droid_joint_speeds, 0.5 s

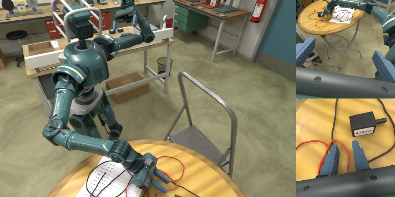R joints 74 69 -61 66 -100 48 -2, 633 -570 298, 79 -6 -61, -7 -100 1, 26. L joints 96 34 -19 119 -67 87 4, 263 67 615, 19 -89 -41, -94 -4 -34, 110. Torso joints 479. Camera 650 -896 974, -19 74 -64, 97 26 1

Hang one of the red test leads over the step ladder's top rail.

[-0.06, 0.03, -0.01, 0.03, 0.02, -0.06, 0.01, 0.77, 0.00, 0.00, 0.00, 0.00, 0.00, 0.00, 0.00, 0.00, 0.000]
